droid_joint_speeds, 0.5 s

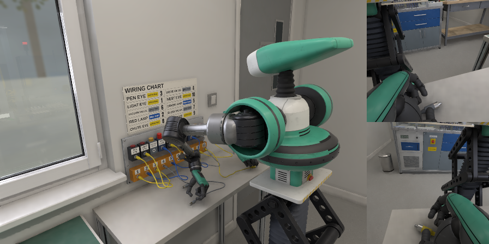R joints 81 41 -118 78 -74 97 66, 337 -320 26, -19 -50 -85, -94 35 0, 11, tips 17 28 107, 17 65 108, 6 43 74, -10 40 66, -21 39 60. L joints 87 18 -129 80 -66 92 70, 333 188 25, -4 53 -85, 100 7 0, 13, tips 18 -27 106, 17 -67 107, 7 -43 74, -10 -40 66, -21 -39 59. Torso joints 321. Base. Camera -371 810 666, 74 -61 -27, -65 -76 -5

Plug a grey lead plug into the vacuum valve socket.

[0.00, 0.00, 0.00, 0.00, 0.00, 0.00, 0.00, 0.88, 0.000, 0.000, 0.000, 0.000, 0.000, 0.000, 0.000, 0.000, 0.000, 0.000, 0.000, 0.000, 0.000, 0.000, 0.000, -0.04, -0.01, 0.00, -0.06, -0.01, -0.01, -0.02, 0.87, 0.000, 0.000, 0.000, 0.000, 0.000, 0.000, 0.000, 0.000, 0.000, 0.000, 0.000, 0.000, 0.000, 0.000, 0.000, 0.000, 0.000, 0.000, 0.000]
